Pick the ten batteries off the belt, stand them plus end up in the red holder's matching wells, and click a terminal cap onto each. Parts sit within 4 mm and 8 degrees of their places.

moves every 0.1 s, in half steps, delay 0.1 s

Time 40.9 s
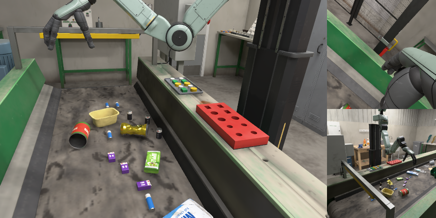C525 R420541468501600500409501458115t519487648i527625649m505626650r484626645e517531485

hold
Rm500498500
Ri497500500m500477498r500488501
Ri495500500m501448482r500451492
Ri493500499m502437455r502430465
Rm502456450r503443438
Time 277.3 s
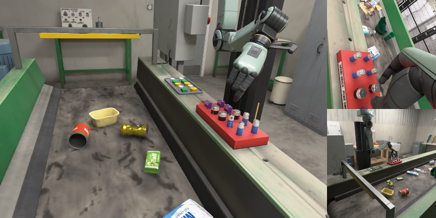C525 R567569435480597516448503414018t520530648i520582650m507552590r487548580e576540534

R476498494 B488500499
R476500494 B487500500
R476500494 B487500500
R474500493 B487500500
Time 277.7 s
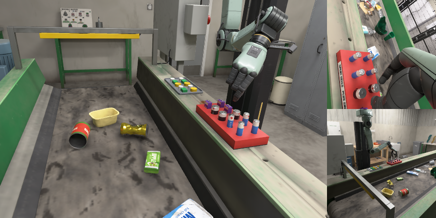C525 R567569435480597516448503414018t520530648i520582650m507552590r487548580e581540535

R473500492 B487500500
R473500492 B486500500
R471500491 B485500500
R473500492 B485500499
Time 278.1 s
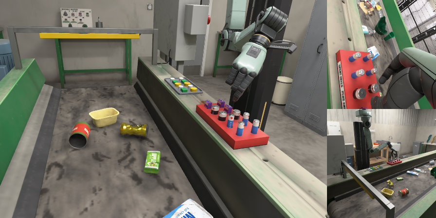C525 R566569435480597516448503414018t520530648i520582650m507552590r487548580e586539536

R471498491 B485500499
R468498491 B484500500
R468500491 B484500500
R469500490 B484500500
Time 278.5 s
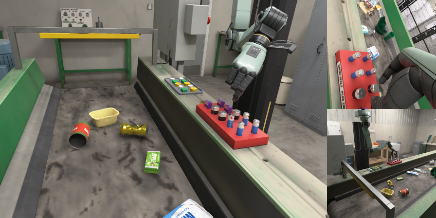C525 R566569435480597516448503414018t520530648i520582650m507552590r487548580e592539536

R469500490 B484500500
R468500491 B483500500
R468500491 B483500500
R466500490 B483500500
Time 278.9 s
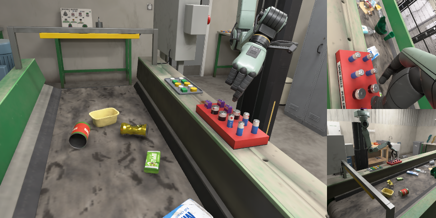C525 R566569435480597516448503414018t520530648i520582650m507552590r487548580e597539536

R466498490 B483500500
R466498490 B483500499
R466500490 B483500499
R466500490 B483500500
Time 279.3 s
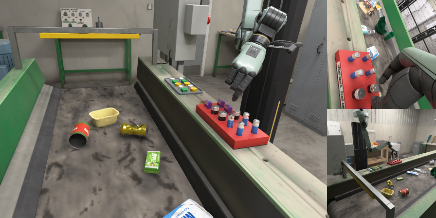C525 R566569435480597516448503415018t520530648i520582650m507552590r487548580e603538535

R468500491 B483500500
R469500490 B483500500
R468500491 B484500500
R468498491 B484500500
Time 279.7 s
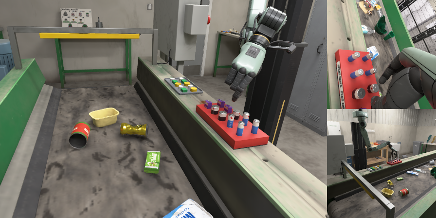C525 R566569435480597516448503415018t520530648i520582650m507552590r487548580e608537534

R466500490 B484500500
R469500490 B484500500
R471498491 B484500500
R473500492 B485500500
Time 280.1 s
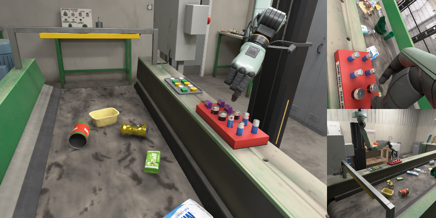C525 R565569435480597516448503415018t520530648i520582650m507552590r487548580e612536533

R470500492 B486500500
R470500492 B486500500
R473500492 B486500499
R474498493 B486500499
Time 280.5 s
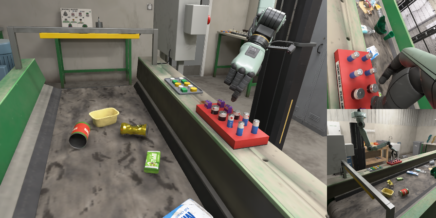C525 R565569435480597516448503415018t520530648i520582650m507552590r487548580e616535532

R476498494 B487500500
R476500494 B488500500
R476500494 B488500500
R476500494 B488500500
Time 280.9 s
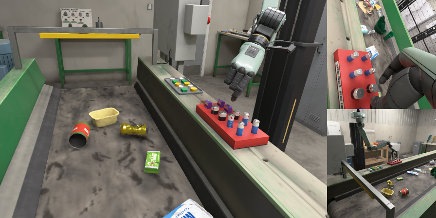C525 R565569435480597516448503415018t520530648i520582650m507552590r487548580e619534532

R479500493 B489500500
R482500495 B490500500
R484500496 B491500500
R482498495 B492500500
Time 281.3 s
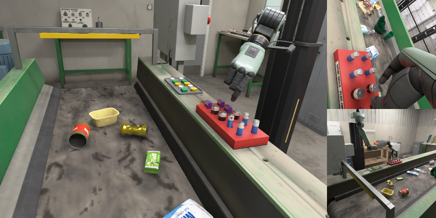C525 R565569435480597516448503415018t520530648i520582650m507552590r487548580e621533531

R482498495 B492500500
R486500497 B493500500
R488500498 B494500500
R489500496 B494500500
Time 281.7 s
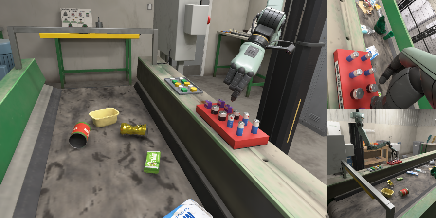C525 R565569435480597516448503415018t520530648i520582650m507552590r487548580e622532531

R490500497 B495500500
R492500498 B496500500
R494500499 B496500500
R496500500
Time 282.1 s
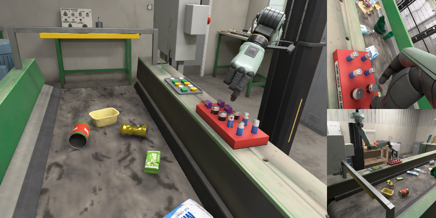C525 R565569435480597516448503415018t520530648i520582650m507552590r487548580e624531530

R498500499 B498500500
R497500498
hold
hold
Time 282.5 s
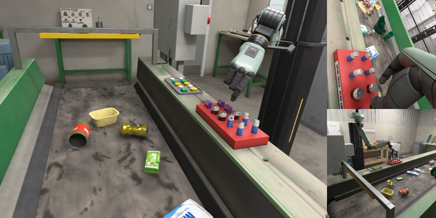C525 R565569435480597516448503415018t520530648i520582650m507552590r487548580e624531530

hold
R495500509t500499500i499501500
R492498518t500503500i500498500m500500499r500500499
R487498536498500499500t500501500i499500500m501500500
R481500551t500502500i500499500
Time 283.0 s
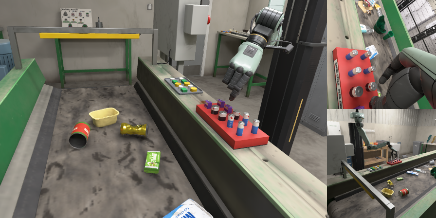C525 R563569438480597515448503415016t520531648i520581650m508552589r487548580e624533533

R475504569498500499500t500499500i500500501
R472504578497500498500r500500501
R472506583
R474506584498500499500i500500499m499500500
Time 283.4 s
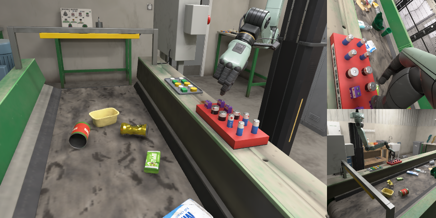C525 R558569453481597513448501414017t520531648i520582651m508552589r487548580e626537545

R474508584
R474508584499502502500
R475510582
R477512581500502500500
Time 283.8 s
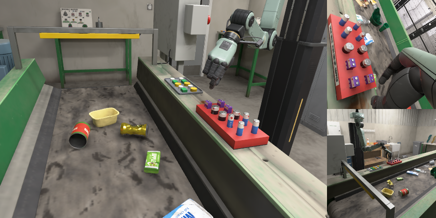C525 R552571472480597511448499415017t520531648i520581650m508552589r487548580e631539557

R478512584500504500500
R479514587499504502500
R480516585499506502500
R481516583501506503500
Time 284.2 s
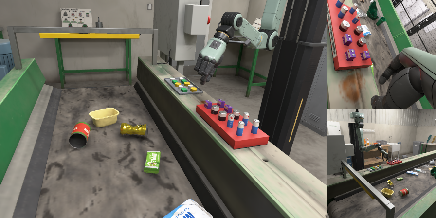C525 R547574491480598510446498416017t520531648i520581650m508552589r487548580e637540565

R484516583501506503500
R485518581501508503500
R484520583503508504500
R482520582503508504500
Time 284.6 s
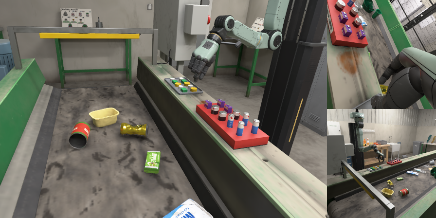C525 R542579512479597511441497419017t520531648i520581650m508552589r487548580e644540570

R484520574501508503500
R488524562501506503500
R493528546503506504500
R496528528
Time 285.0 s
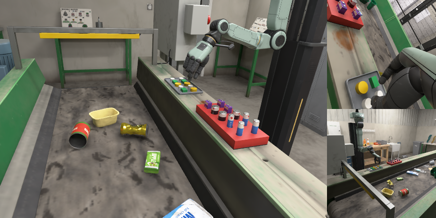C525 R540583525478597512438495422017t520531648i520581650m508552589r487548580e649540571

R498520512502502501500
R500512504
R499506502
hold
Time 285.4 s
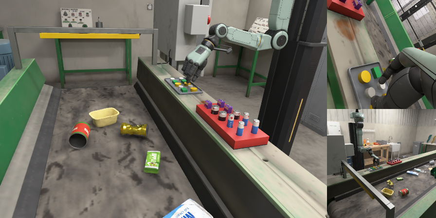C525 R539587528477597513437496423017t520531648i520581650m508552589r487548580e650540571

hold
hold
R500506500501500498500
R500514500502502497500
R501516498
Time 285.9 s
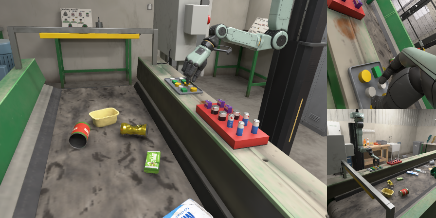C525 R539588528478597514436497423017t520531648i520581650m508552589r487548580e650540571

R501516498
R500518500
R500516500
R498510499
